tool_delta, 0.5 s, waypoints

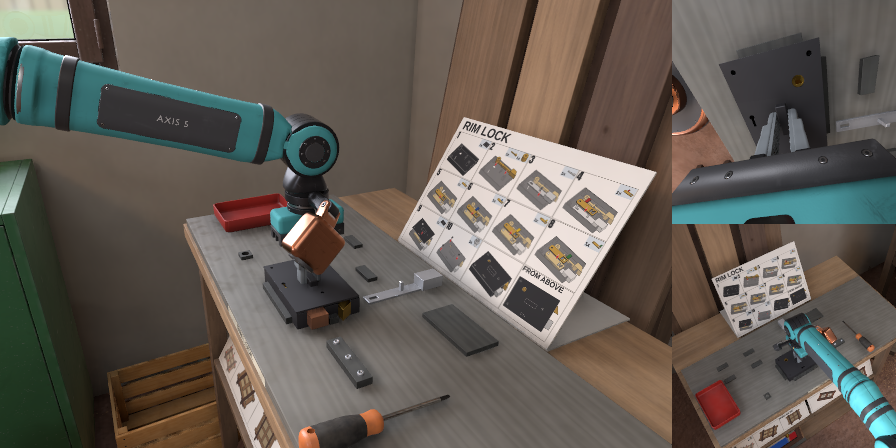R -46 413 716, 0 100 0, 90 0 43, 14. Camera 478, 0 41 91, 100 0 0

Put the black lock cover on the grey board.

R495503474500500500486
